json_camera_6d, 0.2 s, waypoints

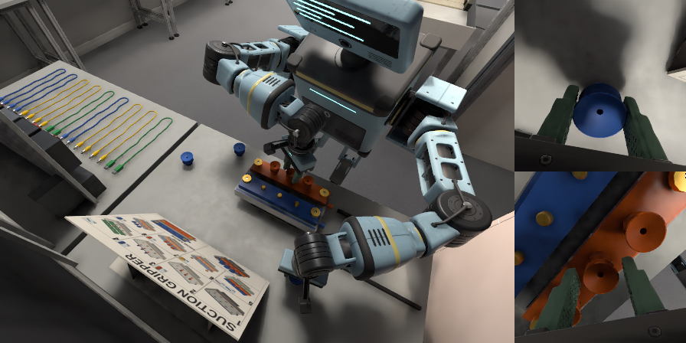R 105 4 732, -5 56 83, -43 -76 49, 44. L 108 288 651, -3 57 82, -93 -31 19, 44. Base. Camera 729, 3 -58 -82
{"right": {"position": [0.105, 0.004, 0.732], "rotation": [-0.904, 0.325, -0.279, -0.425, -0.762, 0.489], "gripper": 0.044}, "left": {"position": [0.108, 0.288, 0.651], "rotation": [-0.361, 0.758, -0.543, -0.932, -0.312, 0.185], "gripper": 0.044}, "base": [0.000, 0.000, 0.000]}

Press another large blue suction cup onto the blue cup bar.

{"right": {"position": [0.099, -0.019, 0.704], "rotation": [-0.904, 0.325, -0.279, -0.424, -0.763, 0.488], "gripper": 0.044}, "left": {"position": [0.109, 0.251, 0.645], "rotation": [-0.361, 0.758, -0.542, -0.932, -0.312, 0.185], "gripper": 0.035}, "base": [0.000, 0.000, 0.000]}
